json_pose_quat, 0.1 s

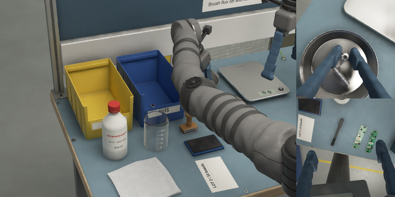R 327 -94 271, 0 0 -100, 2 -100 0, 124. L 661 -186 34, 6 -50 -87, -100 -3 -6, 17. Camera -241 926 925, 60 -57 -57, -68 -73 2
{"right": {"position": [0.327, -0.094, 0.271], "rotation": [0.001, -1.000, -0.011, 0.001], "gripper": 0.124}, "left": {"position": [0.661, -0.186, 0.034], "rotation": [0.160, 0.689, -0.677, 0.204], "gripper": 0.017}}

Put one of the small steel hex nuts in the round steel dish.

{"left": {"gripper": 0.030}}
